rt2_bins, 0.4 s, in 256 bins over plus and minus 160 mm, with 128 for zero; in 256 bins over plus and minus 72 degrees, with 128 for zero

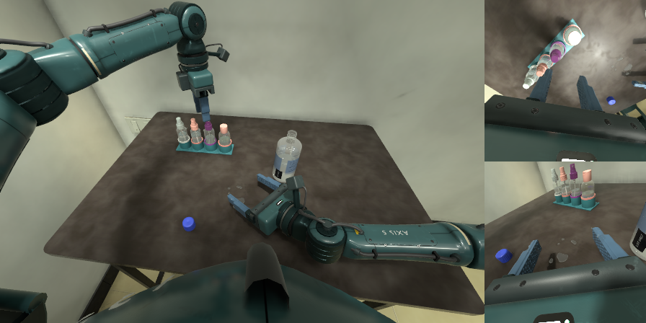R 403 19 49, 67 71 -24, 73 -69 0, 90. L 575 160 160, 1 0 -100, -84 -54 0, 44. Base. Head 5 45. Camera 110 7 440, 70 6 -71, 9 -100 0

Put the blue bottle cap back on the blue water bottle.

0 121 100 141 126 129 122 46 89 128 131 128 128 146 152 128 128 128 128 128
